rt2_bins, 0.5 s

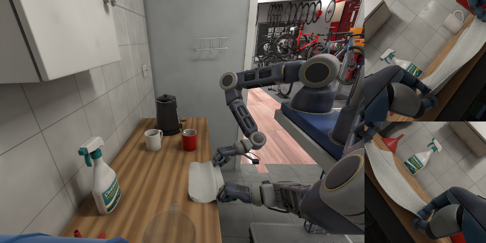R 587 -55 3, 56 15 -82, 79 21 57, 0, tips 13 31 104, 14 46 104, 5 37 56, -8 35 50. L 586 130 3, 56 -15 -82, -79 21 -58, 0, tips 13 -33 103, 14 -45 104, 5 -37 53, -8 -35 48. Camera 662 604 531, 9 -90 -42, -100 -8 -5

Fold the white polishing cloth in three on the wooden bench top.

0 128 128 131 128 128 128 255 128 130 128 128 126 127 128 128 128 128 128 128 129 128 130 128 128 128 255 127 130 129 127 125 130 128 128 129 128 127 128
